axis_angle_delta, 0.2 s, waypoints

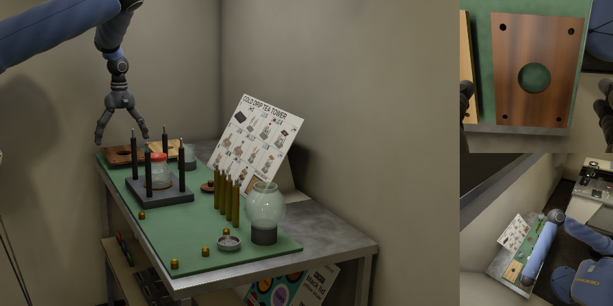R 561 302 105, 0 0 -100, -99 -16 0, 152, tips 0 -90 177, 15 88 178, -15 88 178. Base. Camera 482 -1605 643, 24 92 -31, 97 -25 1

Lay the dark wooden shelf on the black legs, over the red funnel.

position: 0.0 0.0 -1.2; rotation: 0.76 -0.62 0.19 0.2; thumb: 0.0 0.0 0.0; index: 0.0 0.0 0.0; middle: 0.0 0.0 0.0
base: 0.0 0.0 0.0
